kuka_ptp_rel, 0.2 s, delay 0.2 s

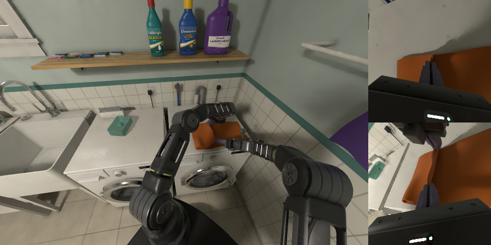R joints -30 58 -19 87 -97 -46 80, 589 187 903, 15 83 -53, 84 -40 -38, 3. L joints 7 58 20 60 -73 72 53, 707 308 904, 20 49 -85, 42 -83 -38, 3. Torso joints 549. Camera 41 50 1563, 58 43 -69, 60 -80 0

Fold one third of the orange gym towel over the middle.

R: PTP_REL {A1 1.15, A2 0.81, A3 -0.24, A4 -1.27, A5 -0.35, A6 -1.03, A7 -0.16}
R: GRIP(0.1)
L: PTP_REL {A1 -0.91, A2 2.02, A3 -0.22, A4 -2.79, A5 -0.20, A6 0.07, A7 -0.33}
L: GRIP(0.1)
